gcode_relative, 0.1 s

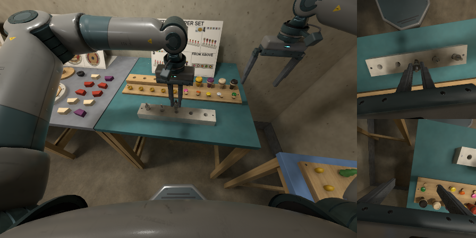R 567 -356 149, 0 1 -100, 13 99 1, 128. L 496 8 87, 0 0 -100, 13 99 0, 21. Base. Camera 129 -2 470, 59 0 -80, 0 -100 0

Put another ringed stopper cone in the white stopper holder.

T2 G91 G1 X-0.3 Y0.0 Z-3.5 A0.0 B0.0 C0.0 S0.4
